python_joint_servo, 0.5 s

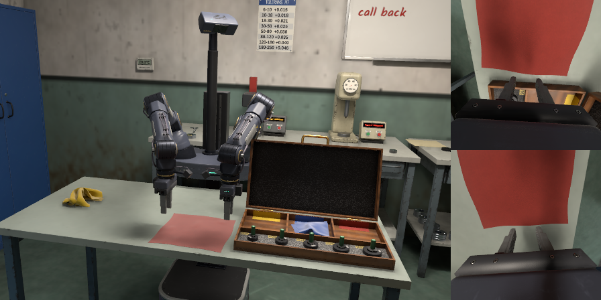R joints -17 72 1 49 -21 67 -62, 624 -15 83, -1 0 -100, 100 -1 -1, 42. L joints 6 60 10 61 -32 64 -76, 623 221 85, -1 0 -100, -100 1 1, 42. Torso joints 597. Base. Camera 1863 431 636, -95 -18 -24, -19 98 3
right.servo_j([-0.302, 1.253, 0.012, 0.855, -0.373, 1.171, -1.083])
right.gripper.move(0.042)
left.servo_j([0.110, 1.039, 0.178, 1.059, -0.564, 1.116, -1.330])
left.gripper.move(0.042)
torso.move(0.597)
base.move(0.000, 0.000, 0.000)

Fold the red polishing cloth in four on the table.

right.servo_j([-0.280, 1.330, 0.003, 0.845, -0.382, 1.095, -1.077])
left.servo_j([0.131, 1.116, 0.161, 1.053, -0.579, 1.036, -1.324])
